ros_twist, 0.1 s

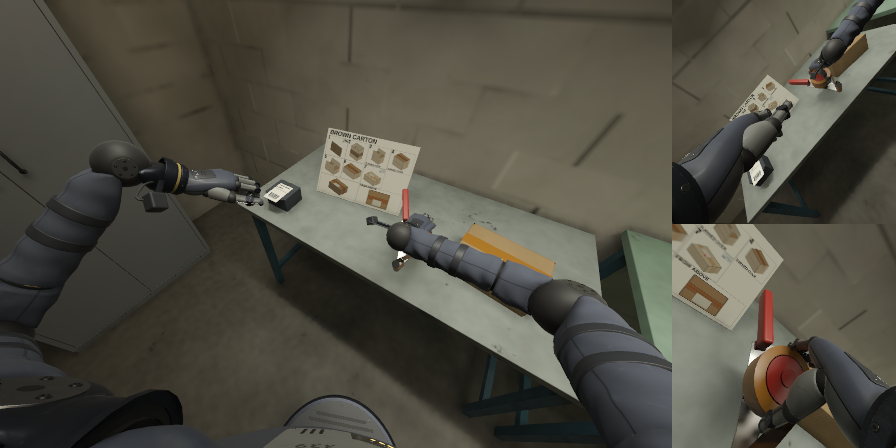R 661 -169 924, 25 -24 -94, 84 -43 34, 96, tips 17 -14 122, 22 106 123, 4 104 126, -12 100 122, -28 98 106. L 481 300 1133, 12 -12 -99, -70 70 -17, 0, tips 64 -96 80, 23 -81 105, 5 -84 111, -13 -79 106, -32 -68 91. Base. Head 9 47. Camera 130 12 1512, 67 11 -73, 16 -99 0

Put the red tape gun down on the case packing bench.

right_twist: {linear: {x: 0.021, y: -0.048, z: -0.071}, angular: {x: 0.40, y: 0.43, z: -0.38}}
right_gripper: {position: 0.090}
right_thumb: {thumb_x: 0.000, thumb_y: 0.000, thumb_z: 0.000}
right_index: {index_x: 0.000, index_y: 0.000, index_z: 0.000}
right_middle: {middle_x: 0.000, middle_y: 0.000, middle_z: 0.000}
right_ring: {ring_x: 0.000, ring_y: 0.000, ring_z: 0.000}
right_little: {little_x: 0.000, little_y: 0.000, little_z: 0.000}
left_twist: {linear: {x: 0.000, y: 0.000, z: 0.000}, angular: {x: 0.00, y: 0.00, z: 0.00}}
left_gripper: {position: 0.000}
left_thumb: {thumb_x: 0.000, thumb_y: 0.000, thumb_z: 0.000}
left_index: {index_x: 0.000, index_y: 0.000, index_z: 0.000}
left_middle: {middle_x: 0.000, middle_y: 0.000, middle_z: 0.000}
left_ring: {ring_x: 0.000, ring_y: 0.000, ring_z: 0.000}
left_little: {little_x: 0.000, little_y: 0.000, little_z: 0.000}
cmd_vel: {linear: {x: 0.000, y: 0.000}, angular: {z: 0.00}}
head: {pan: 0.00, tilt: 0.00}
